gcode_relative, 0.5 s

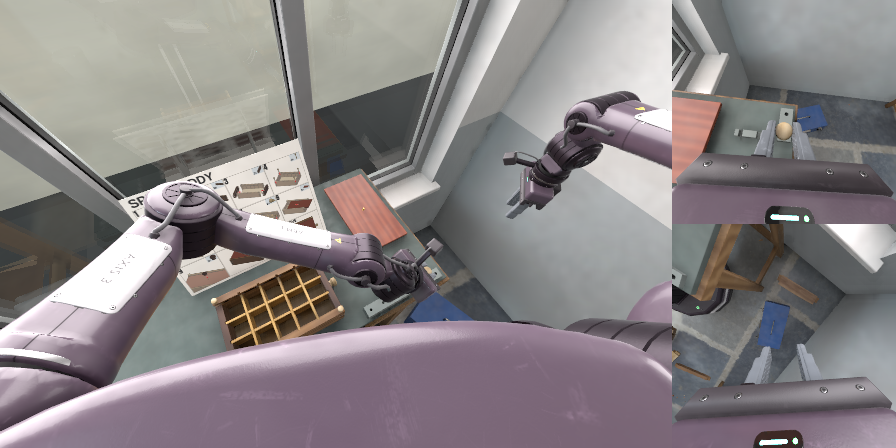R 443 -554 149, -1 0 -100, 85 -52 -1, 36. L 314 -275 111, 25 -65 -72, -93 -37 0, 23. Base. Camera 124 -15 710, 52 -8 -85, -15 -99 0

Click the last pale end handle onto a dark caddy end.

T2 G91 G1 X-6.6 Y81.5 Z38.9 A5.1 B2.2 C11.6 S0.4
